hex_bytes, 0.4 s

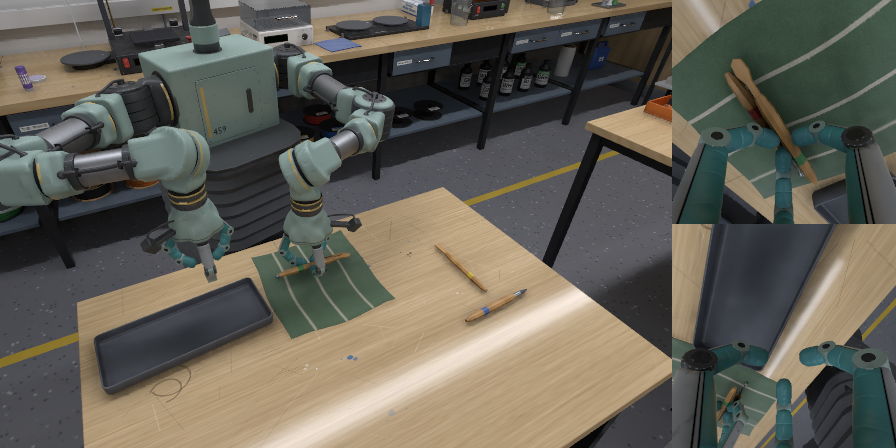R -244 552 586, 0 100 0, -44 0 90, 37, tips 0 -27 133, 23 13 133, -23 13 133. L -55 612 650, 0 100 0, 44 0 -90, 13, tips 0 17 132, 11 -7 132, -11 -7 132. Base. Camera 628, 0 61 79, 100 0 0

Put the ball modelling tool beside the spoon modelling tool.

800800800800800800BC6800800800800800800800800800800800800800800800E1A80085F8288127CC8087E67CA80A800800800
